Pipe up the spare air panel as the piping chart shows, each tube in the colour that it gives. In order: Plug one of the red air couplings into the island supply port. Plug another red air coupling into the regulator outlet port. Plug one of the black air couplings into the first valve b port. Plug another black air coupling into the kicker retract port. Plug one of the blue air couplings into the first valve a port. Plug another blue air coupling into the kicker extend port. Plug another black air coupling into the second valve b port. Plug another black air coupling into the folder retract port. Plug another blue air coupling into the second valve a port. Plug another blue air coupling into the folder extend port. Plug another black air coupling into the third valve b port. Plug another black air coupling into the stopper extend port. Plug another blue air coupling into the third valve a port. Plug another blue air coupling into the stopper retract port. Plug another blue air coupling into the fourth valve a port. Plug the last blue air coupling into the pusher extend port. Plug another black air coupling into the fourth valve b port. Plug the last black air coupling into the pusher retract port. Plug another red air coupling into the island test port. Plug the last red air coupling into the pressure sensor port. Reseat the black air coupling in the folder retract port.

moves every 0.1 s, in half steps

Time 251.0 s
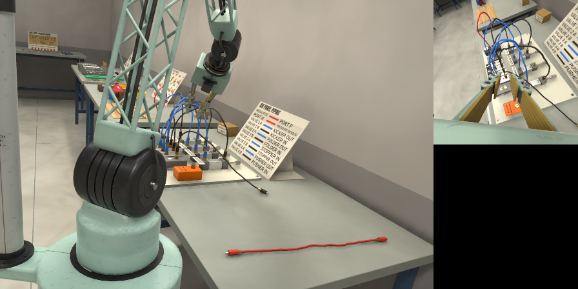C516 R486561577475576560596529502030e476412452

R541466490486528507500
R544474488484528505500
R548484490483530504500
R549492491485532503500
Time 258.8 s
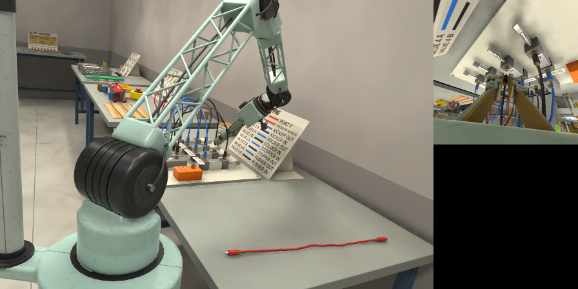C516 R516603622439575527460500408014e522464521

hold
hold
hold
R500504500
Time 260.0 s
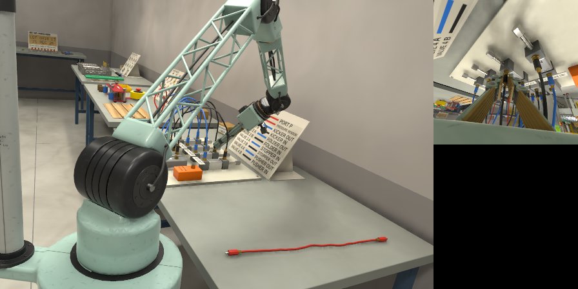C516 R516607622438574527460500408014e524466522

R500518500
R498520501
R498522501
hold
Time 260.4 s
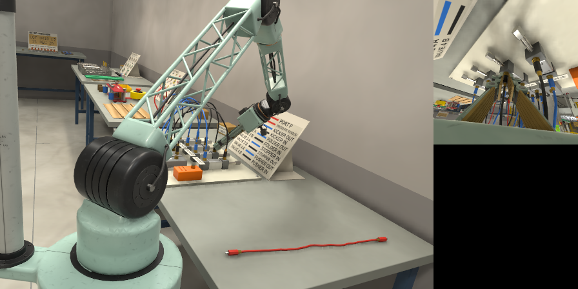C516 R516608621438573527460500408014e524467523

hold
R498506501
R498500501
R498498501
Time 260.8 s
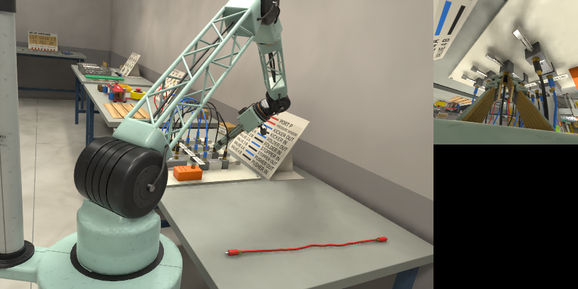C516 R516608622439574527460500408014e524467523

hold
hold
R500498500501500502511
hold
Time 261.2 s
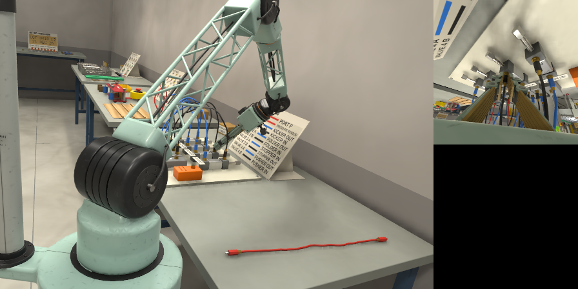C516 R516608622439574527460500408014e524466523

hold
hold
R500500500
hold
R505492497
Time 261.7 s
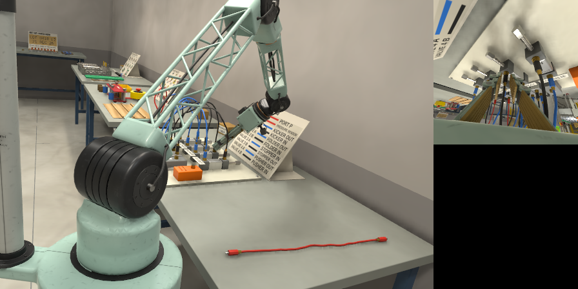C516 R516608622439574527460500408025e524466523

R519476492
R534456482
R545442473
R557438455499496498505
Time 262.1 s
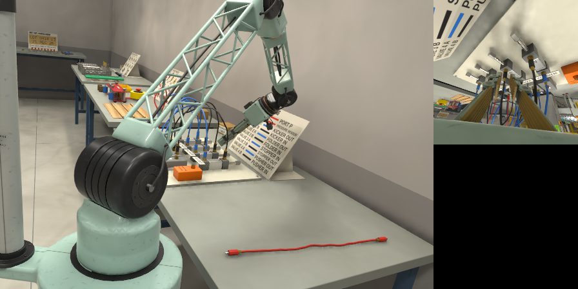C516 R523599618439574528459501409025e525462517

R565442431499494498500
R570450413501492497500
R569458405501490497500
R564466401499488498500
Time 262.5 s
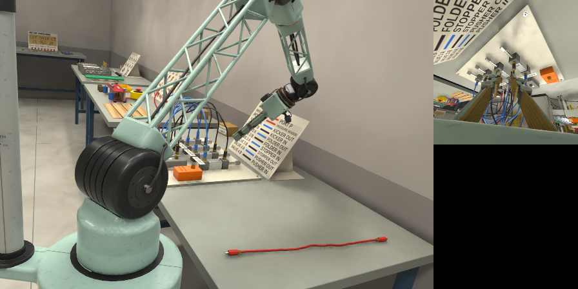C516 R537588600440575526464503407030e530453504

R564470398496488498500
R563472396498488497500
R563472396499488496500
R560474394499486496500
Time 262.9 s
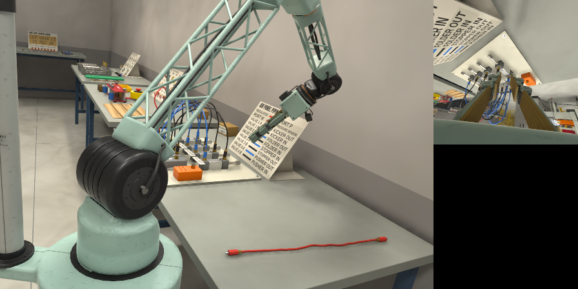C516 R550582580440576524469506405030e535447490

R555478390498484497500
R544484385496484498500
R532488381496484498500
R518496378496482498500
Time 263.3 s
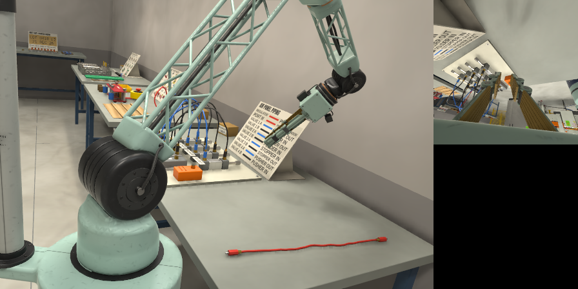C516 R561577552440578519479508403030e538441477

R505504377494480499500
R492510378493480500500
R481514381492480503500
R473518382491478504500
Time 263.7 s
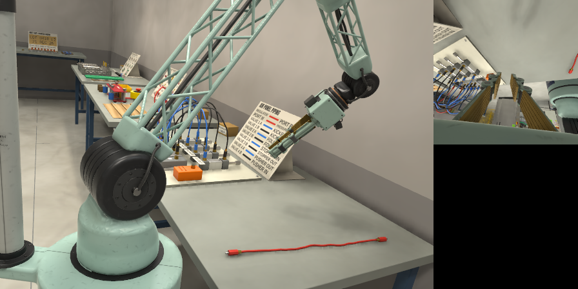C516 R560578526438578512491508401030e538436466

R468522382491478504500
R465522384492478505500
R465522382492478505500
R465522382491478504500
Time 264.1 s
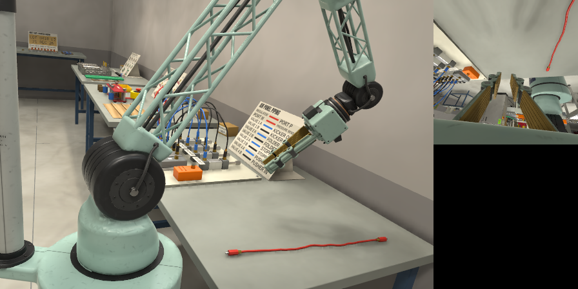C516 R553583500435576502504505400030e538433458

R464522383491478504500
R465524384492478505500
R466526383492478505500
R463530385492480503500
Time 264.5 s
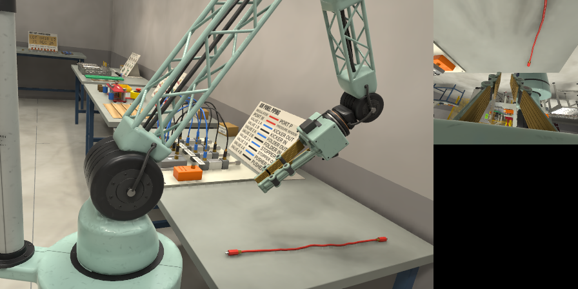C516 R546588477432573492515504401030e539432451

R462538391491484501500
R462552403493486500500
R464566423494488502500
R467572450494488502500
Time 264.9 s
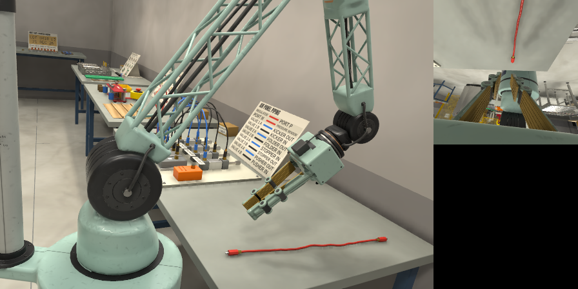C516 R536600453432571485524502403030e545434447

R473574477494486499500
R478564493496488498500
R486552497
R491534497
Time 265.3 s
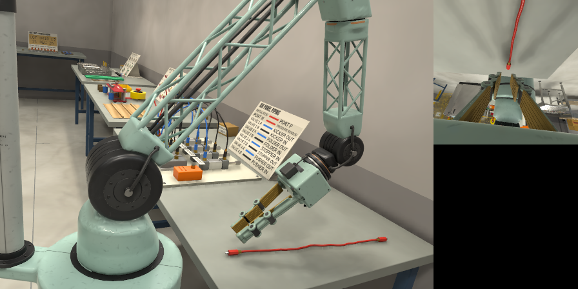C516 R532614450432570479531501405030e554443453

hold
hold
hold
hold
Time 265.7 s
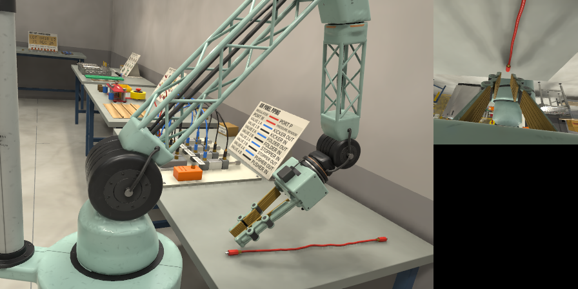C516 R531615449433571478531500405030e555443454

R497516495499498498500
R493530490501496497500
R492532491
R491524494
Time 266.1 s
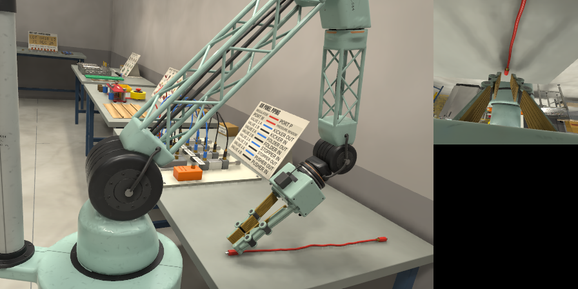C516 R530620448433571477532500405030e558446455

R494520499
R497512499
R500506500
hold
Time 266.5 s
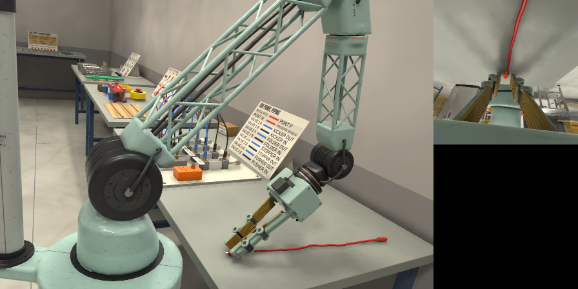C516 R529623448434571477532500405030e560448456

hold
R500498500500500500470
hold
R500500500
hold
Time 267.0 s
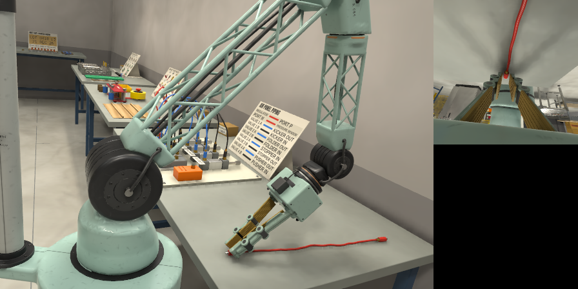C516 R529623448434571477532500405016e560448456

hold
hold
hold
hold
R500480500
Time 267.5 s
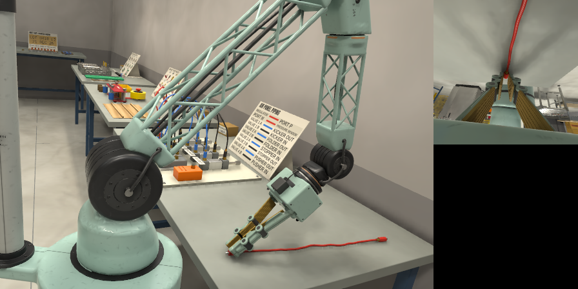C516 R529623448434571477532500405014e560448456

R498454501
R494430506499502496500
R488418515496502493500
R471420533492496491500
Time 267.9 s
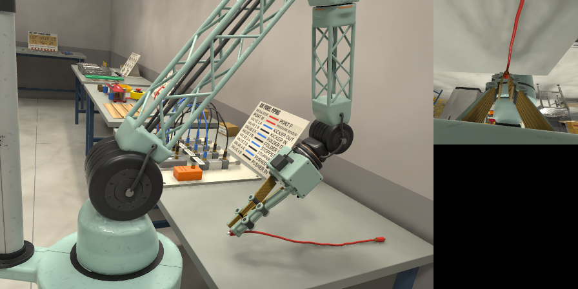C516 R527607450438575477532497405014e545435452

R456430553490492492500
R448440563490492492500
R450452562493494490500
R450462559497498488500
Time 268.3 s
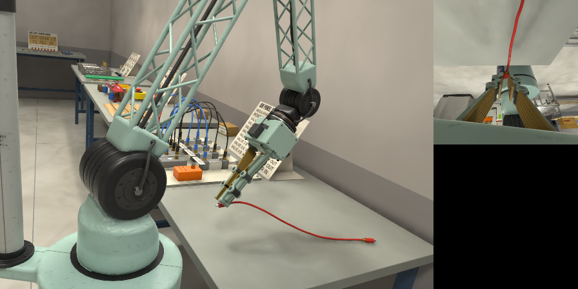C516 R517595463449579466538485409014e519424458

R451468561498500487500
R452470562502498484500
R454474561503498483500
R456478560503500483500
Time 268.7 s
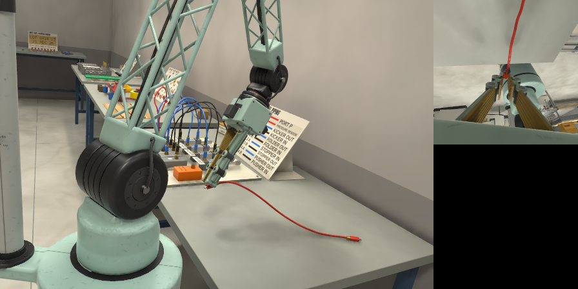C516 R506588477463586464538478410014e499418458

R461482561505500482500
R462484563505498482500
R462486563506498480500
R466490565509498477500
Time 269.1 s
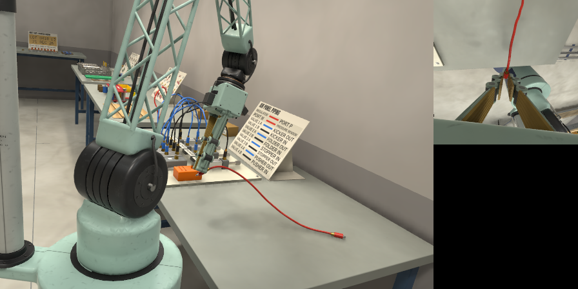C516 R498585491480591465536473411014e484414457

R466492568512498478500
R466494568512496478500
R467496570512496475500
R470498570514496474500
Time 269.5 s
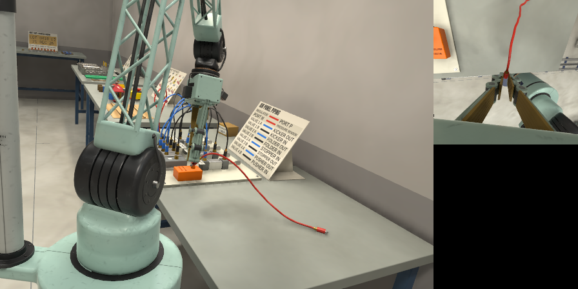C516 R491584506500596470534472410014e473413457

R471500572515496476500
R470504575517494475500
R470504577518494474500
R467504581521494474500
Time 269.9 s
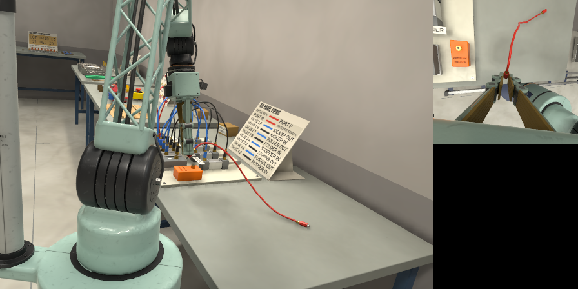C516 R485584522521596481532475409014e464413460

R467504584521492474500
R466506590522490471500
R464508595525488469500
R460508603528488470500
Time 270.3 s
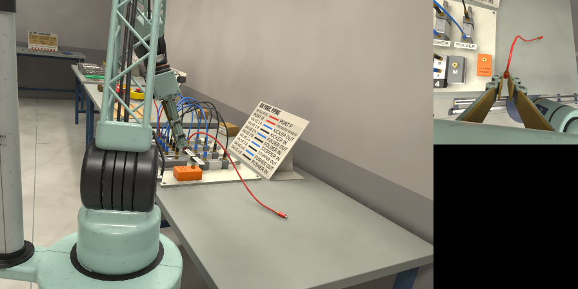C516 R477585542543590497533482407014e453416469

R460512610531486470500
R460518615531486470500
R464522617532484472500
R470530611531484477500
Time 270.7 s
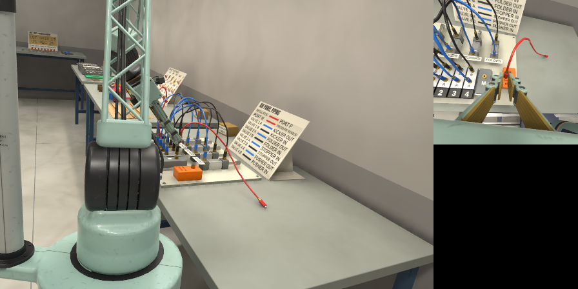C516 R470589566560578518538492408014e440424485

R477538596527486482500
R486546576520488487500
R492552553513490491500
R495550529509492496500
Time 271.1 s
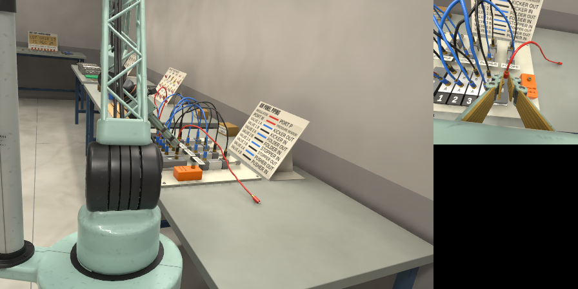C516 R467598580565570529542498409014e430435501

R498544511504494499500
R499532503
R500516500
hold
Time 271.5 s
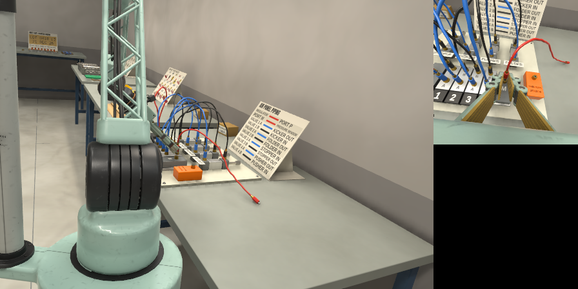C516 R467604582565569532544500410014e428439507

hold
hold
hold
hold
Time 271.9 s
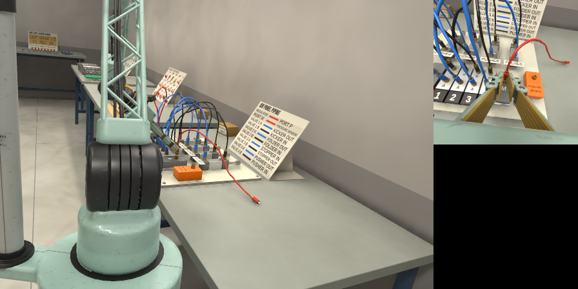C516 R467604582564569532544500410014e429439506

hold
hold
hold
hold
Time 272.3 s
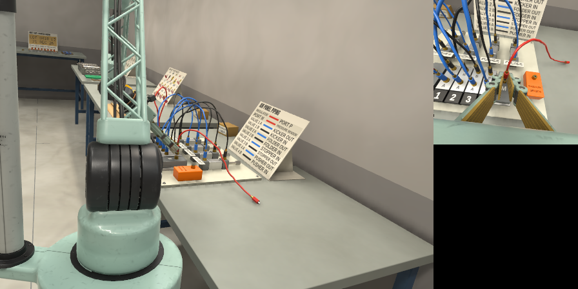C516 R467604582564569532544500410014e429439506

hold
hold
R500502500
R500506500501500497500
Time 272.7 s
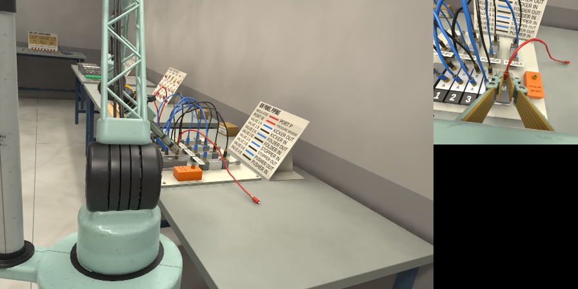C516 R467604582564569532544500410014e429439506

R501510502
R501512502502500496500
R500512500
R498510501
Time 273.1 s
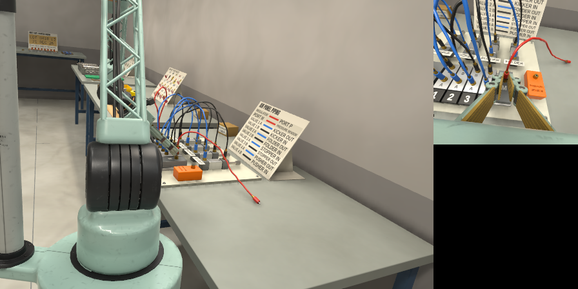C516 R467607582566567533544500410014e427442509

R500510500
R500512500
R500514500
R500516500
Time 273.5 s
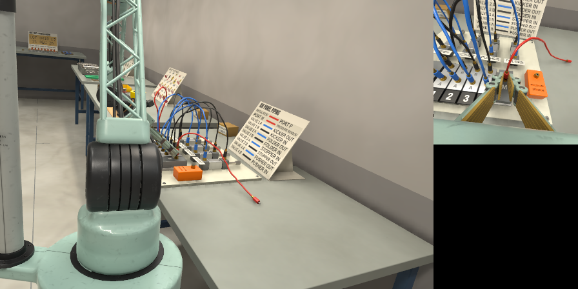C516 R467609582567567533544500410014e426443511

R500518500
R500518500
hold
R500508500498500504500
